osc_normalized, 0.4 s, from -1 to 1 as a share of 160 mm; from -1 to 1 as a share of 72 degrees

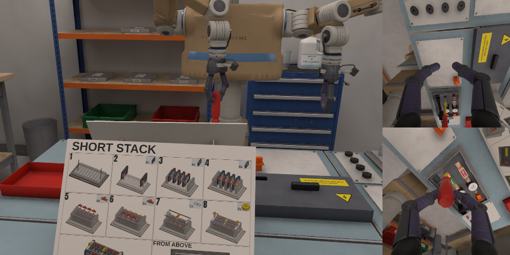R 323 -43 235, 0 0 -100, 78 -62 0, 23, tips 0 -20 145, 0 19 145. L 347 332 226, 0 0 -100, 100 0 0, 24, tips 0 20 146, 0 -20 146. Base. Camera 1551 25 537, -94 -12 -32, -13 99 1

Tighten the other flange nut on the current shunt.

[-0.002, 0.000, -0.034, 0.000, 0.000, 0.000, 0.87, 0.000, 0.000, 0.000, 0.000, 0.000, 0.000, 0.000, 0.000, 0.000, 0.000, 0.000, 0.000, 0.61, 0.000, 0.000, 0.000, 0.000, 0.000, 0.000, 0.000, 0.000, 0.000]
